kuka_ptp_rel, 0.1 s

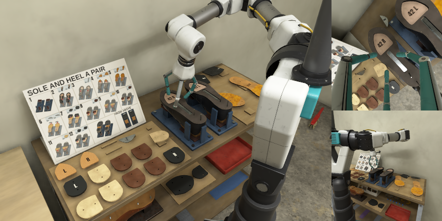R joints 107 49 -106 126 -100 84 82, 432 -171 159, 24 -12 -96, -96 8 -25, 67, tips 0 -40 200, 35 20 200, -34 20 199. Torso joints 362. Base. Camera -24 621 823, 42 -66 -62, -84 -54 0

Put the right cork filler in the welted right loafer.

PTP_REL {A1 -0.75, A2 -3.82, A3 0.24, A4 -3.97, A5 1.34, A6 -0.65, A7 -3.26}
GRIP(67.8)
